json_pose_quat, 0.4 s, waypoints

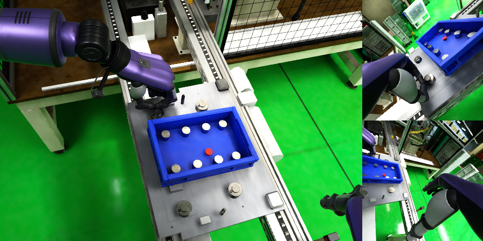R 597 -489 283, 0 0 -100, 100 0 0, 168, tips 26 -18 216, 37 182 218, 7 183 219, -22 184 213, -49 181 180. L 865 50 11, 0 -1 -100, -62 78 -1, 0, tips 29 -70 196, 32 -92 199, 12 -78 113, -17 -74 100, -38 -72 91. Camera 382 -254 864, 48 20 -85, 48 -88 7
{"right": {"position": [0.597, -0.489, 0.283], "rotation": [0.001, -0.706, -0.709, 0.002], "gripper": 0.168, "thumb": [0.026, -0.018, 0.216], "index": [0.037, 0.182, 0.218], "middle": [0.007, 0.183, 0.219], "ring": [-0.022, 0.184, 0.213], "little": [-0.049, 0.181, 0.180]}, "left": {"position": [0.865, 0.050, 0.011], "rotation": [0.000, -0.330, 0.944, -0.005], "gripper": 0.000, "thumb": [0.029, -0.070, 0.196], "index": [0.032, -0.092, 0.199], "middle": [0.012, -0.078, 0.113], "ring": [-0.017, -0.074, 0.100], "little": [-0.038, -0.072, 0.091]}}

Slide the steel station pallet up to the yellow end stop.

{"right": {"position": [0.597, -0.490, 0.283], "rotation": [0.000, -0.706, -0.708, 0.000]}, "left": {"position": [0.797, -0.016, 0.012], "rotation": [-0.001, -0.321, 0.947, -0.002], "thumb": [0.030, -0.074, 0.194], "index": [0.033, -0.088, 0.196], "middle": [0.011, -0.077, 0.113], "ring": [-0.018, -0.074, 0.100], "little": [-0.037, -0.072, 0.091]}}
